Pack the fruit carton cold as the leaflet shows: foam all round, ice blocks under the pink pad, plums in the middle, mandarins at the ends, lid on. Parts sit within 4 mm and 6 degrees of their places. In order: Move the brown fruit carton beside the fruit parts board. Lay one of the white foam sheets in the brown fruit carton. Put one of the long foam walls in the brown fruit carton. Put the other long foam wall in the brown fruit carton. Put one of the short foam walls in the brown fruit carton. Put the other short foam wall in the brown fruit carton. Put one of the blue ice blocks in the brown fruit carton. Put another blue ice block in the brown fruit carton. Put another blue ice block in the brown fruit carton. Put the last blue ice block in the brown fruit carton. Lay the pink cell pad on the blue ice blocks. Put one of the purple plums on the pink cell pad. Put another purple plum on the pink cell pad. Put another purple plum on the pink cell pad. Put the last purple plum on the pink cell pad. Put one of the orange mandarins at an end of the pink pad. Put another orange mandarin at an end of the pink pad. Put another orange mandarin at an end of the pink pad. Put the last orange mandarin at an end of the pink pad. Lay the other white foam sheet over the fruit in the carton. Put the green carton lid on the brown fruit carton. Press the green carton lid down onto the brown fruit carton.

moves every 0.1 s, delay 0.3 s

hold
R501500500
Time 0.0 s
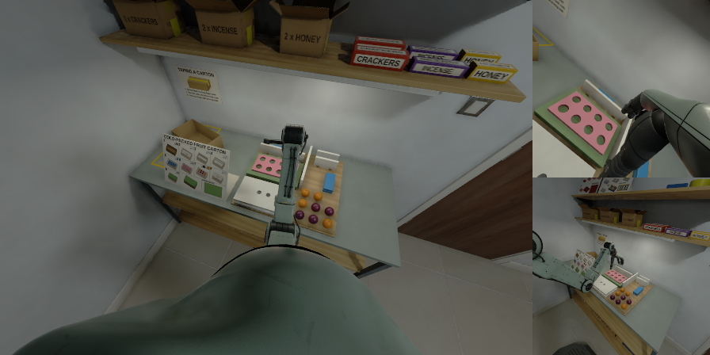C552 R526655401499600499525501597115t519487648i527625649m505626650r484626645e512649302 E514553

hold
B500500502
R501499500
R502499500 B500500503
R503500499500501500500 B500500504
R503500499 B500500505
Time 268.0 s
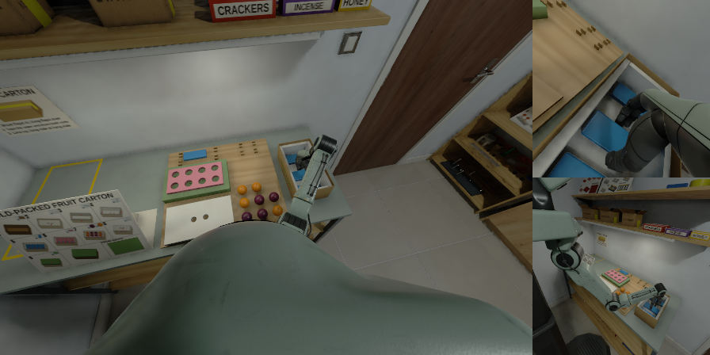C557 R548690383505596473477527593063t520515649i530597650m508597650r487548580e520650295 E488557

R501500495
R502500494
R502500494
R502500493
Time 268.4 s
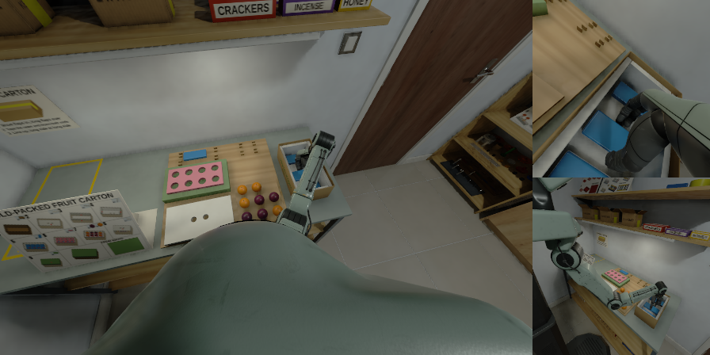C557 R548690382507595469478532592063t520515649i530597650m508597650r487548580e520649297 E488557

R502500492
R502500493
R502500494
R501500495
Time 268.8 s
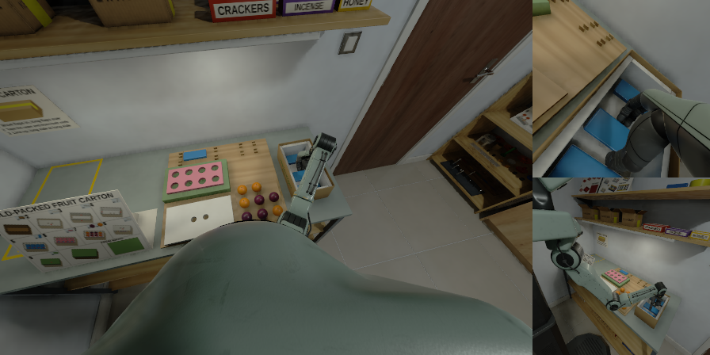C557 R549690380507595469478532592063t520515649i531597650m508597650r487548580e520650294 E488557

R500500496
hold
hold
R500500500
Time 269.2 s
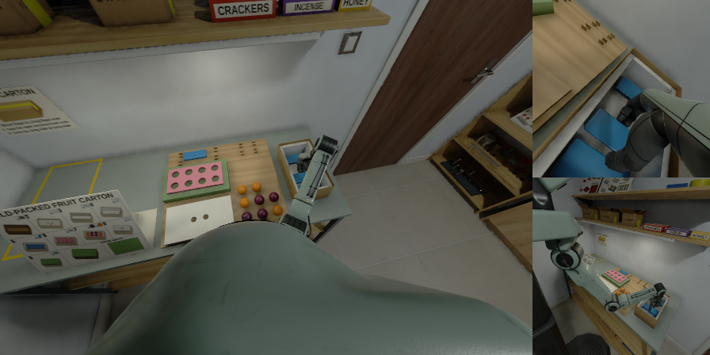C557 R549690377507595469478532592063t520515649i531597650m508597650r487548580e520651292 E488557

hold
R500497501t500497500i500503500m500504500
R499493504t500494500i500505500m500506500
R498486506501500500500
R498479507502500501500
R498470508504500501500
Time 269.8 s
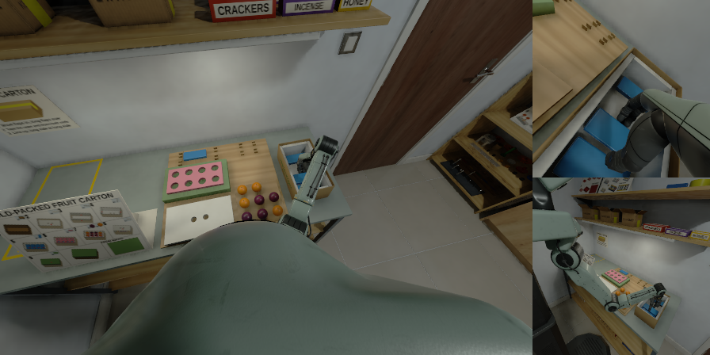C557 R550690376507595469478532592064t520515649i531598650m508597650r487548580e520651292 E488557

R499463507506500502500
R494458507508500502500
R486457508508500502500
R474464509506500502500
